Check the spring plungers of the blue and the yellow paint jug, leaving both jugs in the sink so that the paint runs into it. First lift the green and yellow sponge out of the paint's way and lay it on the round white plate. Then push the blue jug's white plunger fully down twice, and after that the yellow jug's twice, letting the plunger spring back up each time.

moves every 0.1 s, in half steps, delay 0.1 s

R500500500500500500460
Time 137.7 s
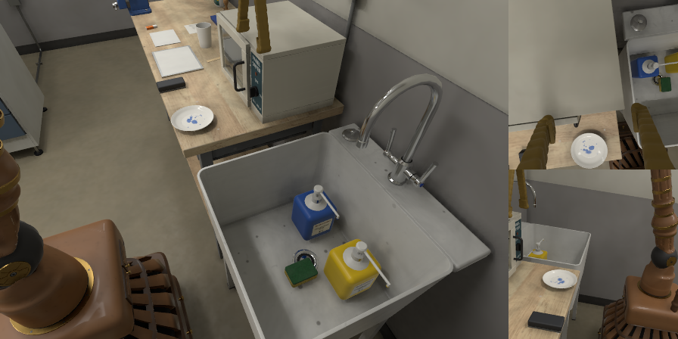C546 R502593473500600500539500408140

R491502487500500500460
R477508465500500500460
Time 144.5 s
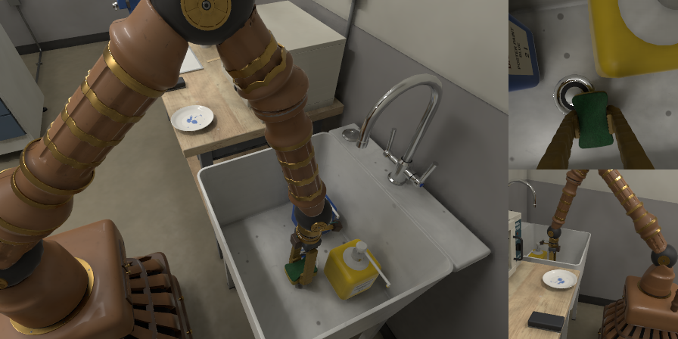C546 R538731359500600500539500408048

R470400525
R465404532
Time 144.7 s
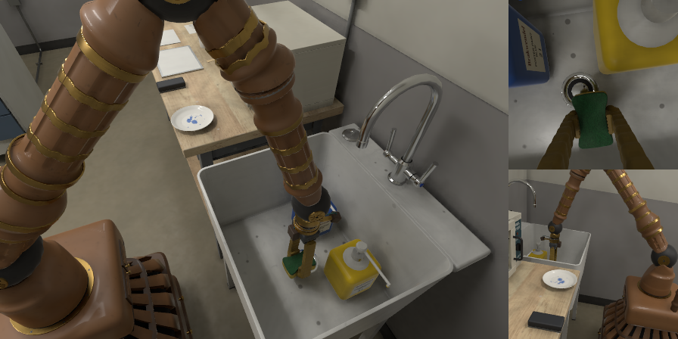C546 R534717362501600500539500408047

R459408538
R454414542
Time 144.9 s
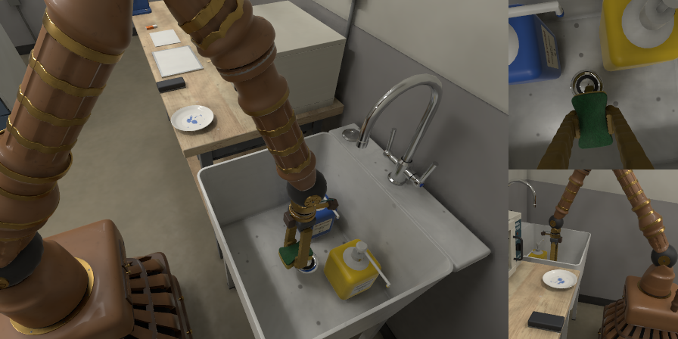C546 R531710365501600500539500408047

R448416543
R443416546
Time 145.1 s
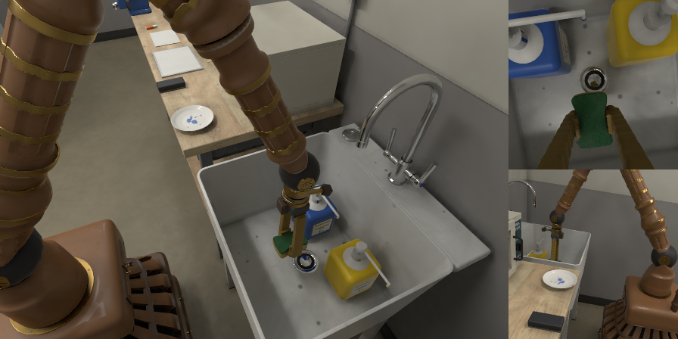C546 R526701369501600500539499408047

R443416546
R444416548
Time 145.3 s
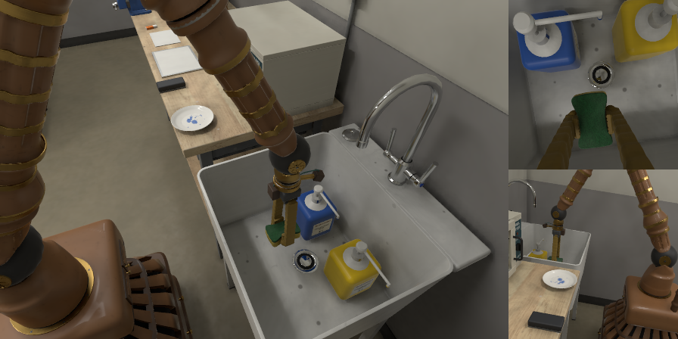C546 R520692374501600500539499408047

R445416549
R445416554
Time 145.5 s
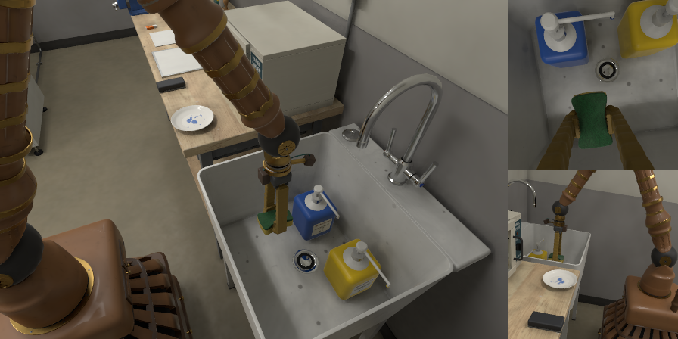C546 R512681381501600499539499408047

R444418557
R446422556
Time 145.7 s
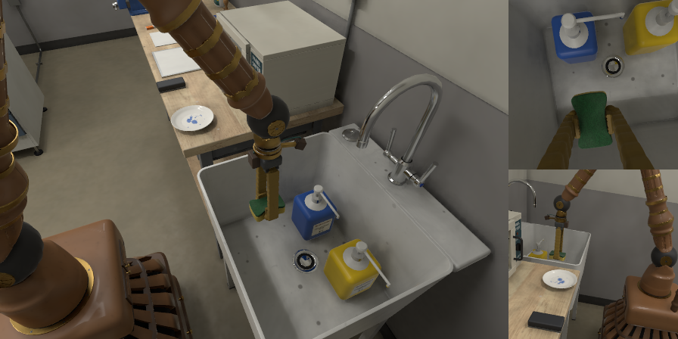C546 R508674385501600499539499408047

R446424556
R447424557
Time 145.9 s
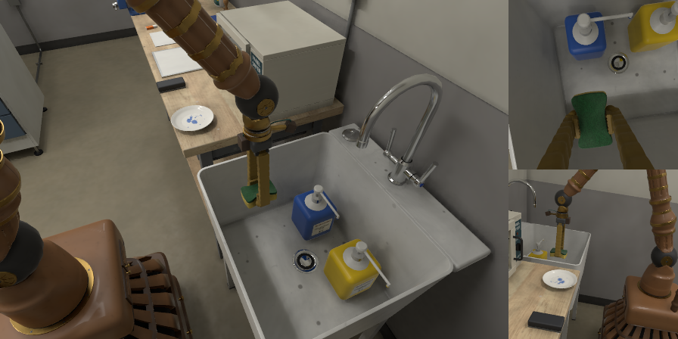C546 R502666391501600499539499408047

R447424562
R445428567
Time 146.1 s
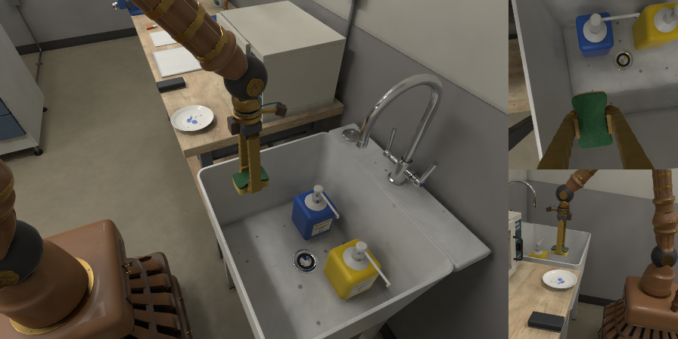C546 R496657397501600499539499408047

R443434573
R441440576
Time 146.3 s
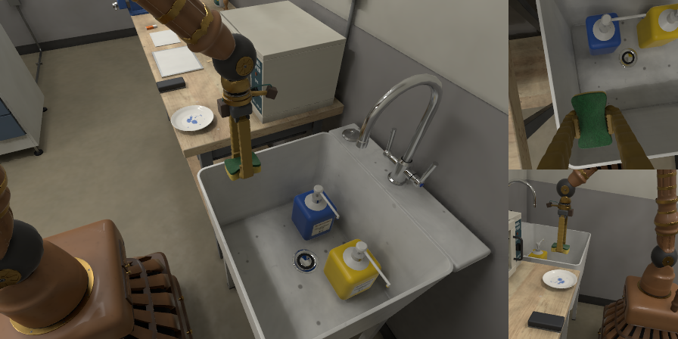C546 R490650404501600499539499408047

R440446579
R441452581
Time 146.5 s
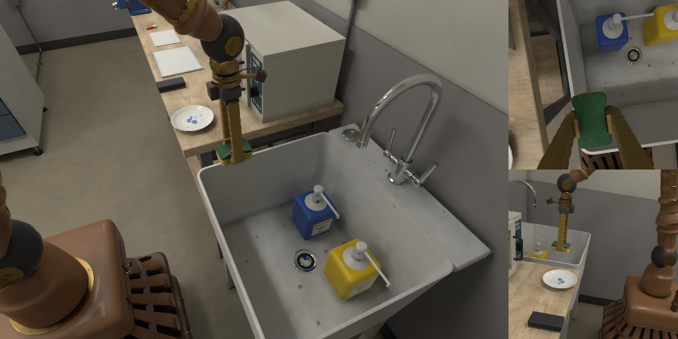C546 R483644412501600499539498408047

R441456581
R439462582
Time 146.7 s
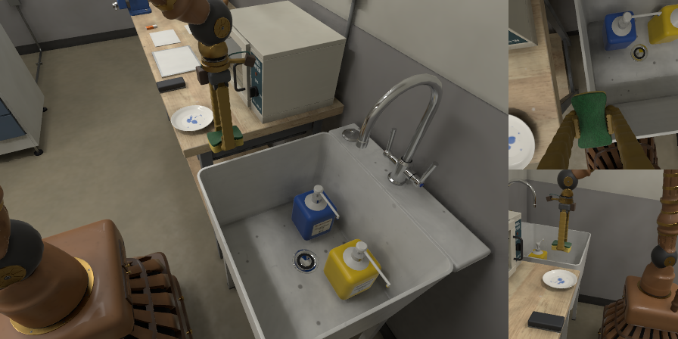C546 R477639421501600499539498408047

R439466582
R442470583
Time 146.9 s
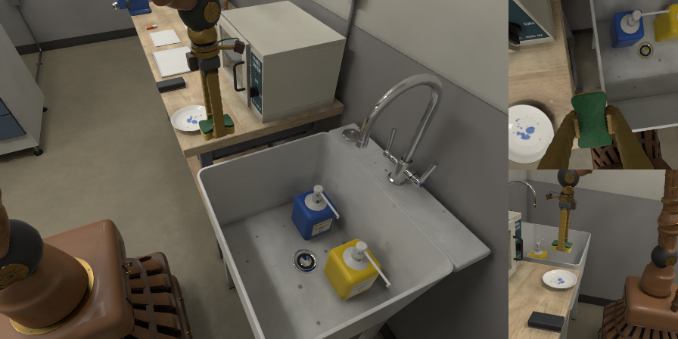C546 R470635429501600499539498408047

R442480587
R439494591
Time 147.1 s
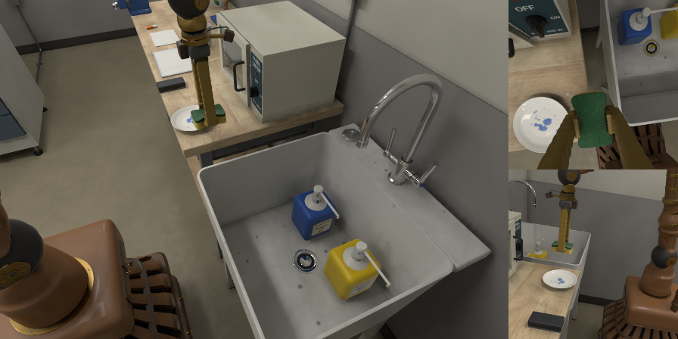C546 R464632438501600499539498408047

R440510588
R446520583
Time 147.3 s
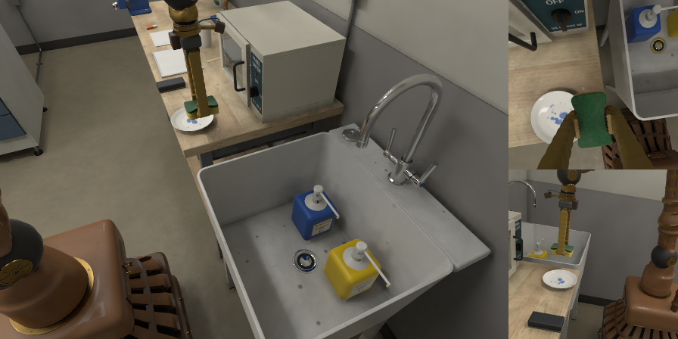C546 R457631447501600499539498408047

R457532568
R466542552
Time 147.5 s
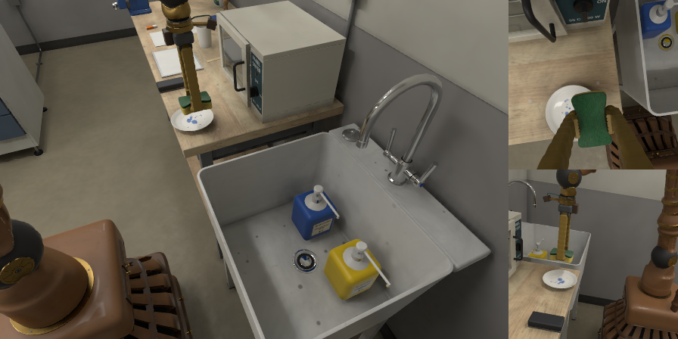C546 R452634456501600499539498408047

R479546534
R490542516
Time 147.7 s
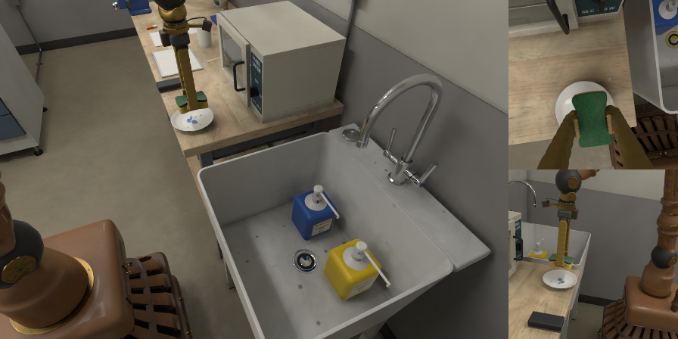C546 R449639460501600499539499408047

R498524505
hold
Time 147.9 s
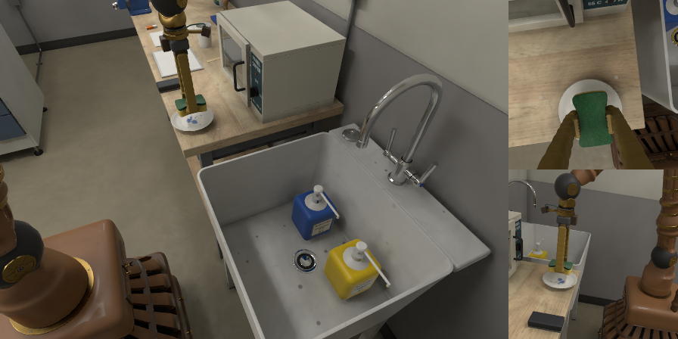C546 R448643461500600499539499408047

R500500500
hold
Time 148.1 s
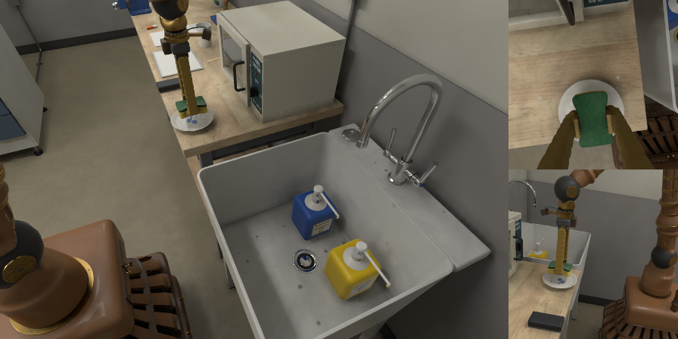C546 R448643462500600500539500408047

R498502501
R498516501
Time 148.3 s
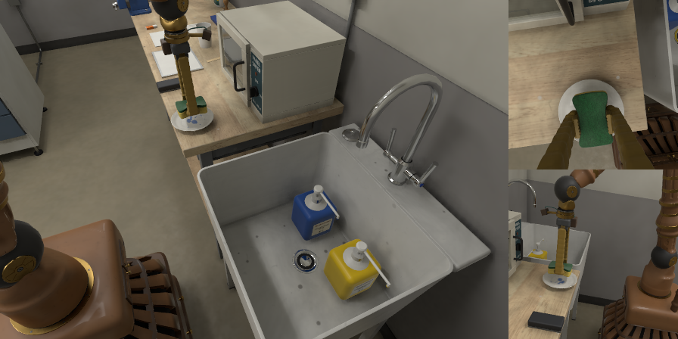C546 R448643462500600500539500408047

R500530500
R500538500
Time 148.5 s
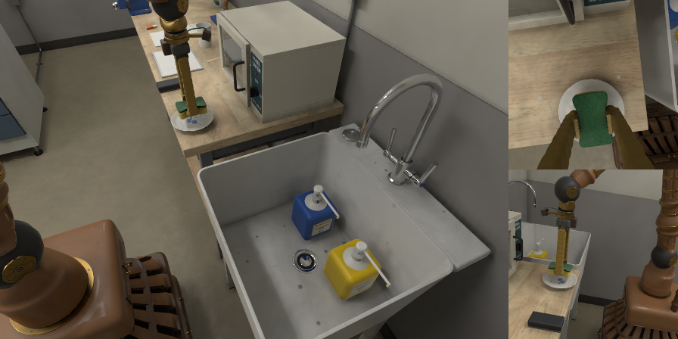C546 R448646462500600500539500408047

R498536501
R496530502
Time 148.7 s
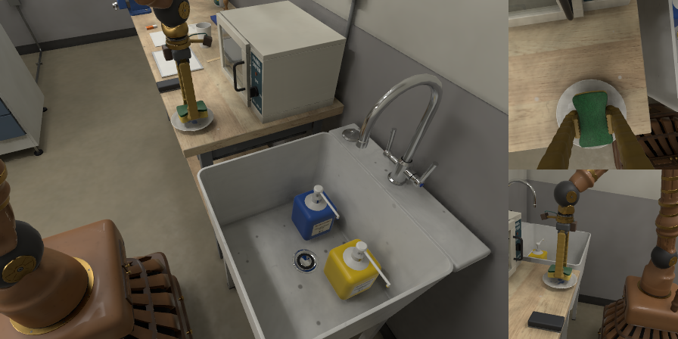C546 R448650462500600500539500408047

R496522500
R497512499
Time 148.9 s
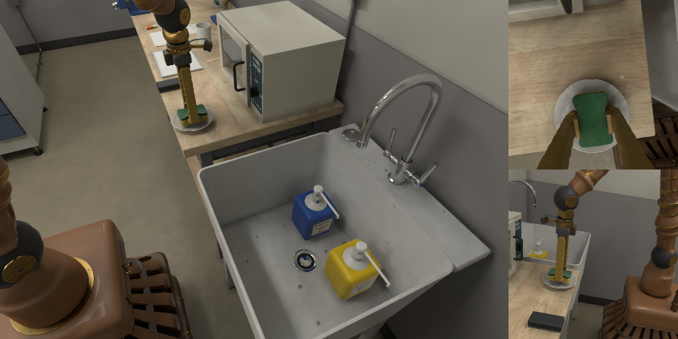C546 R447653462500600500539500408047

R500504500
hold
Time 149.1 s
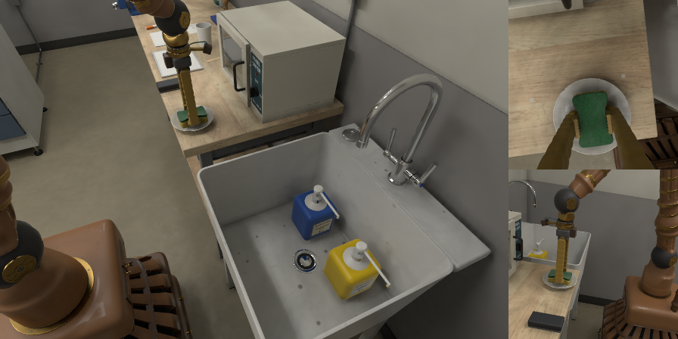C546 R447654462500600500539500408047

hold
R500500500500498500529
hold
